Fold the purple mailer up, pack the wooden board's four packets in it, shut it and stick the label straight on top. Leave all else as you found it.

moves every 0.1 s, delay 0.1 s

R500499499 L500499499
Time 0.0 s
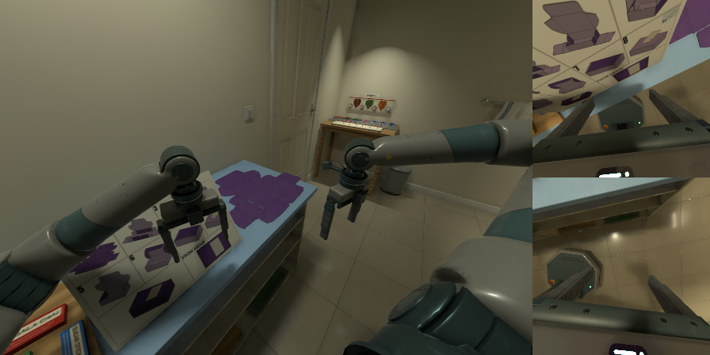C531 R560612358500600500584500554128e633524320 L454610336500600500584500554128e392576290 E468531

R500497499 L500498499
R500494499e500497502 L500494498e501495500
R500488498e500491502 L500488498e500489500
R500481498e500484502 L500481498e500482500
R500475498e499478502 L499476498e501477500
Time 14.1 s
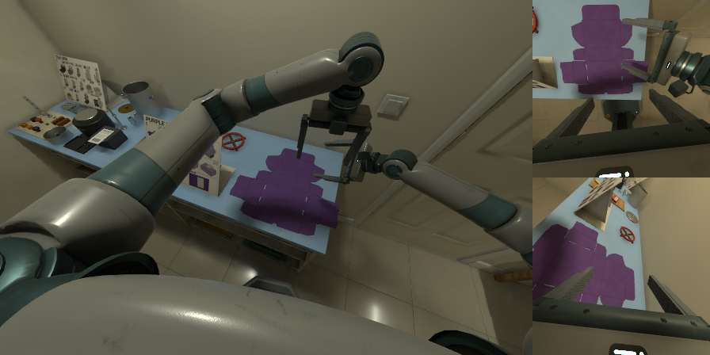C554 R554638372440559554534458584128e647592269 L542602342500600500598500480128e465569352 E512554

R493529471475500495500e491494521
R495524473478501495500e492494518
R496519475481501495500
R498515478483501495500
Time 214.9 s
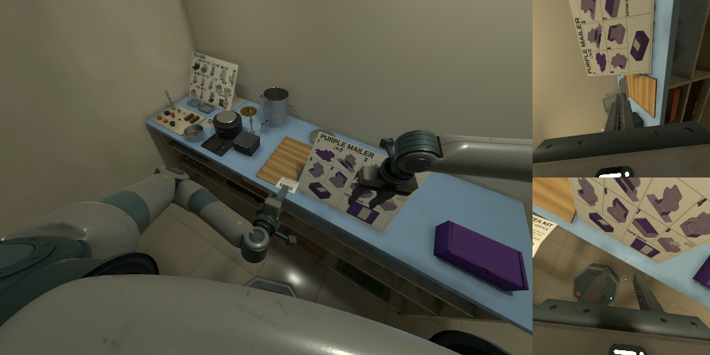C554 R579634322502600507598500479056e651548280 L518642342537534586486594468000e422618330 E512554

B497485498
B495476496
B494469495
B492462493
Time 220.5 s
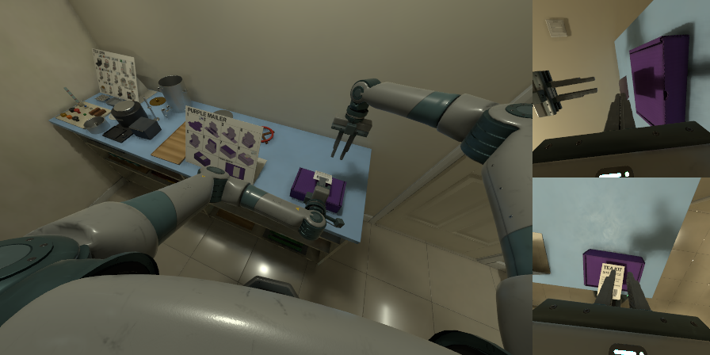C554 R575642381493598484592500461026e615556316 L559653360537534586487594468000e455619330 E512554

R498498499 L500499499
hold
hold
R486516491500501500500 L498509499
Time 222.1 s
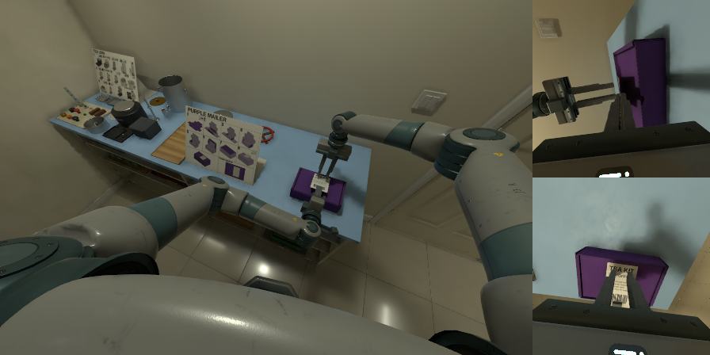C554 R565668375493598484592500460026e610570317 L558666357537534586487594468000e454625325 E512554

R499513499
R500506500
R500503499
hold
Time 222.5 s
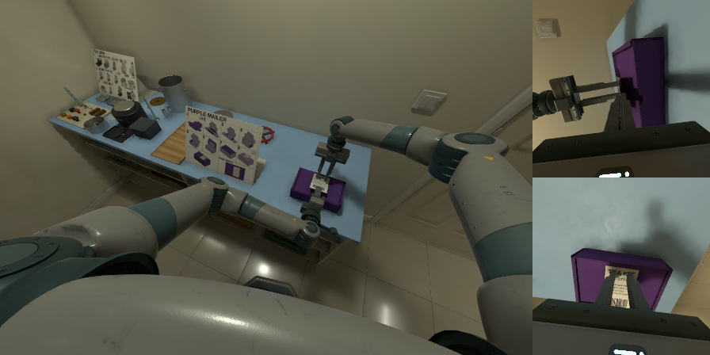C554 R565672375493598484592500460026e609573317 L558667357537534587487594469000e454625324 E512554

hold
L500498498500500500515
hold
hold
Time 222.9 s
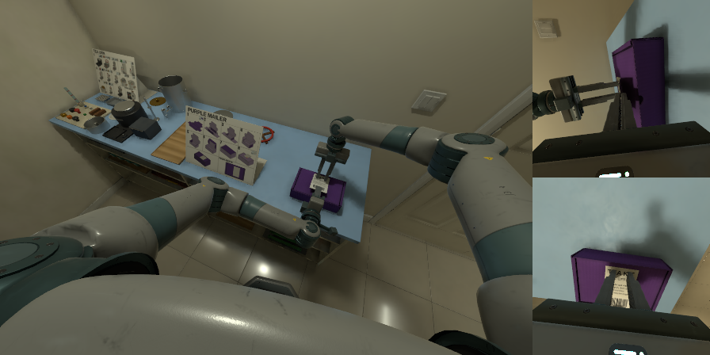C554 R565672375493598484592500460026e609573317 L558667358537534587486594469015e454625325 E512554

L499499499
L497498496
L494494488e498499501
L491490479
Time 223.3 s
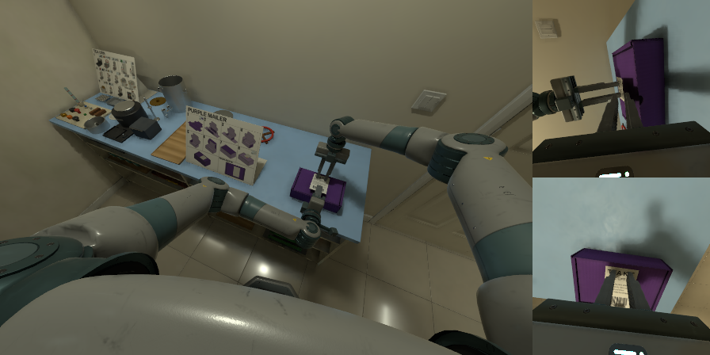C554 R565672375493598484592500460026e609574317 L558666357537534586486594469015e454625325 E512554

L489487472
R499500496 L478486476499500500500
R496495491 L461486488496500501500e467495508
R493494484 L447487505494500503500e451485517
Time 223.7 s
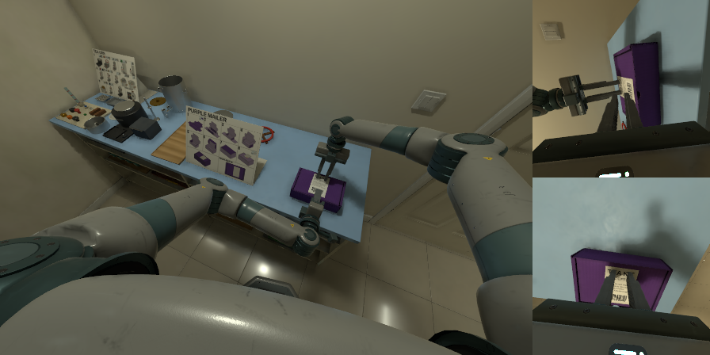C554 R565672375493598484592500460026e609574317 L554663350537535586486594468015e452626324 E512554

R490496479 L440487521492500504500e441476523
R491501480 L441487531492500504500e438470523
R493505487 L443488537491500503500e439466522
R496503491 L446488541491499503500e441462520
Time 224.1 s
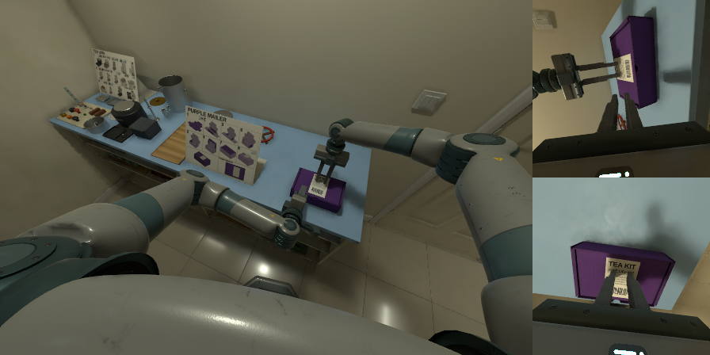C554 R563672370493598484592500460026e612572315 L537659353536543583483590461015e435620330 E512554

R495495491 L448489543491499504500e443460517
R493493485 L454490540492500504500e450462513
R490495480 L462493532494500503500e460468509
R490501480 L474495521496500502500
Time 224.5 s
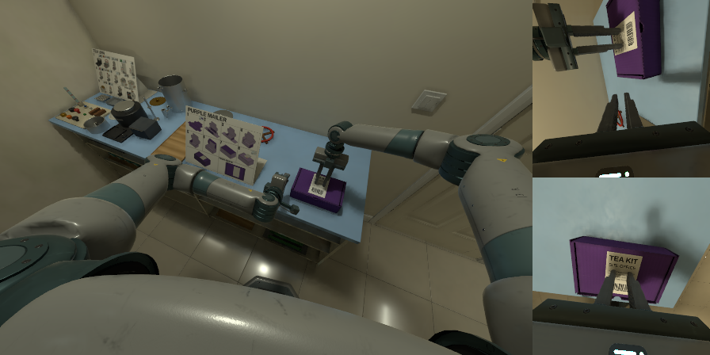C554 R562672366493599484592500460026e614572314 L520656367533552578480585452015e417608335 E512554

R494506485 L485497511
R497505490 L493498505
R498497490
R495494486
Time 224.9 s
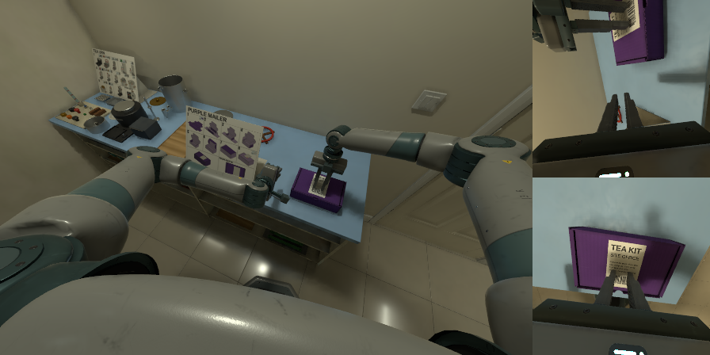C554 R559673362493599484592500460026e616572313 L513655373533556576478583449015e410602337 E512554

R491496480e504497498
R491502480e502499499 L500499498500500500500
R494507486
R497507493
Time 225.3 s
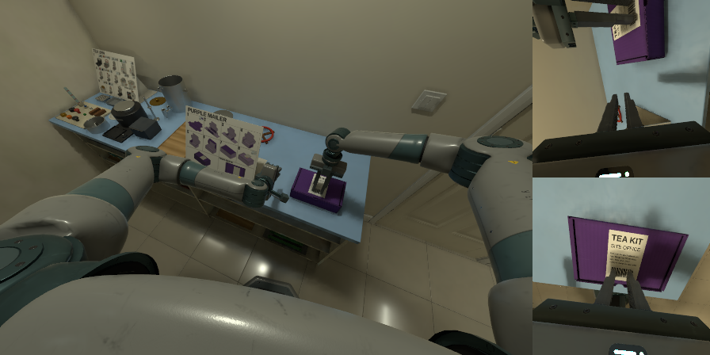C554 R557672357493598484592500460026e618571312 L513655373532556577478583449015e409602336 E512554

R499505497
R499496498
R499482498
R506467495500500500517
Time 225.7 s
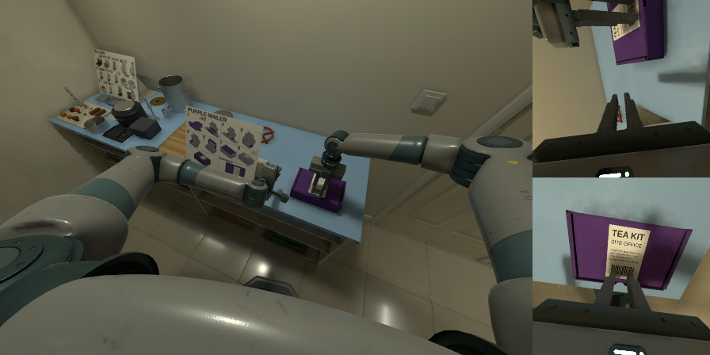C554 R557673356493599484592500460026e618571312 L513655373532556576478583449015e409602337 E512554

R519456491
R530454485500500500522
R537455482e534470478
R536460483e530475478
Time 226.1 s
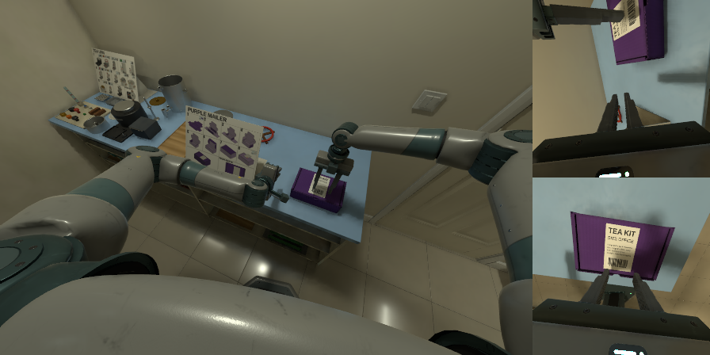C554 R561661353493599485592500460056e624565309 L513655373533556576478583449015e410602336 E512554

R530467486e523480482
R520477490e515488487
R511486494e507494494
Re502498498
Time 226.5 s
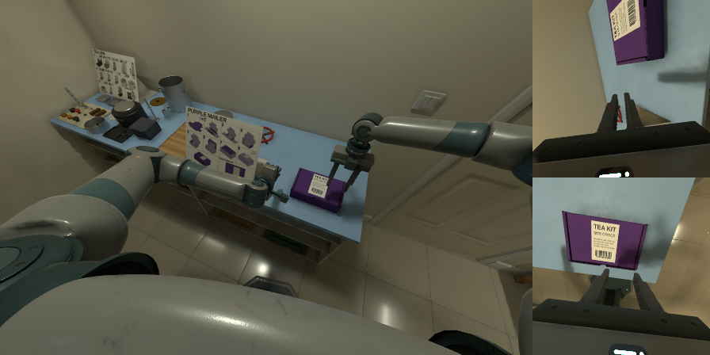C554 R571651349493599485592500460056e633558302 L513655373532556576478583449015e409602337 E512554

hold
hold
hold
hold
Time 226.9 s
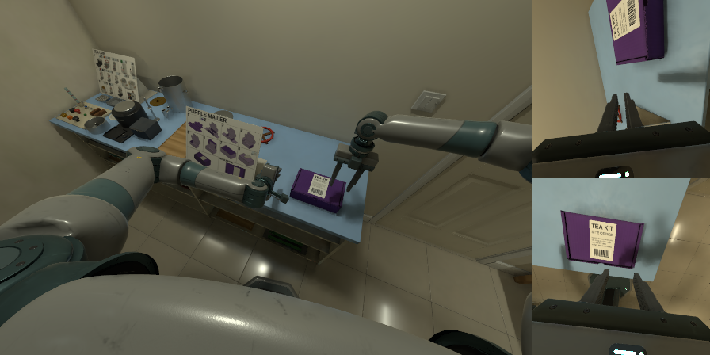C554 R573650348493598484592500461056e634557301 L513656373532556576478583449015e409603336 E512554

hold
hold
hold
hold
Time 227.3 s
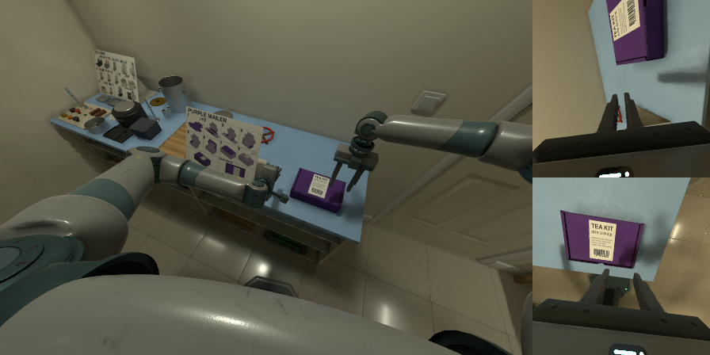C554 R573650348493598484592500460056e634557301 L513656373532556576478583449015e409603336 E512554

hold
hold
hold
hold
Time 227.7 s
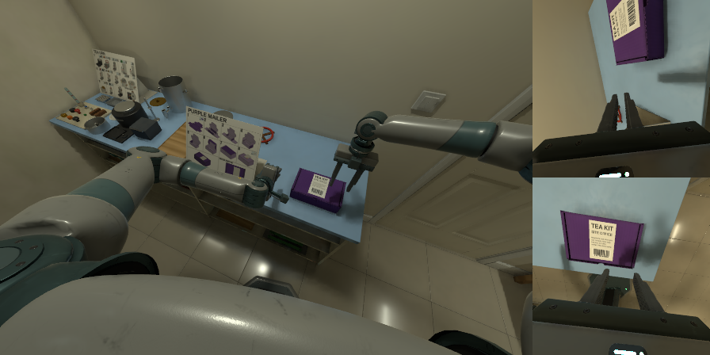C554 R573650348493598484592500460056e634557301 L513656373532556576478583449015e409603336 E512554

hold
hold
hold
hold
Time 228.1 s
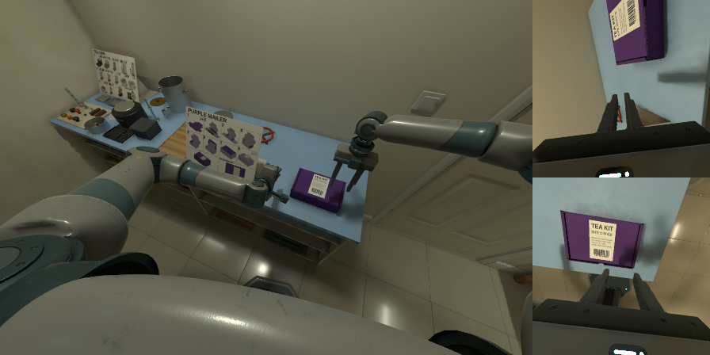C554 R573650348493598484592500460056e634557301 L513656373532556576478583449015e409603336 E512554

hold
hold
hold
hold
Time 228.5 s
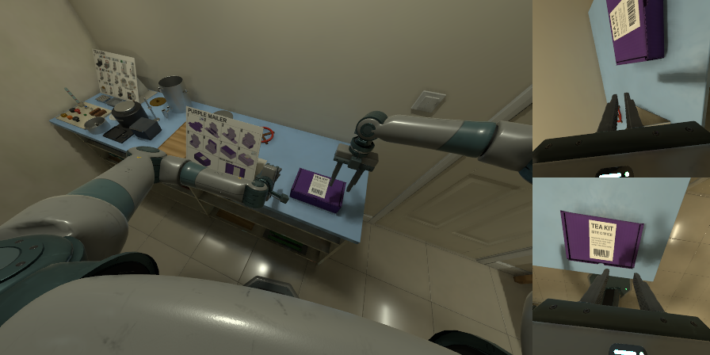C554 R573650348493598484592500460056e634557301 L513656373532556576478583449015e409603336 E512554

done
